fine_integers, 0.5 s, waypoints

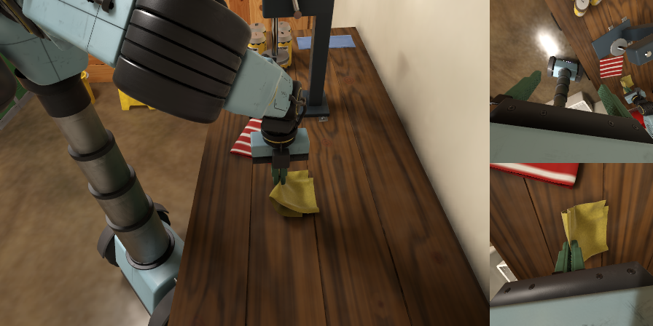R 250 -475 963, 0 -1 -100, 76 -65 0, 4. L 421 -1 1375, 0 0 -100, 0 -100 0, 110. Camera -87 -791 1484, 43 55 -71, 74 -67 -7
24984,-47535,96253,28517,13042,-18,352,42132,-70,137465,31413,0,1,11000

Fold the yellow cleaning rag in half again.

21982,-44909,92099,28540,13051,116,1952,42146,-80,137463,31413,-1,3,11000
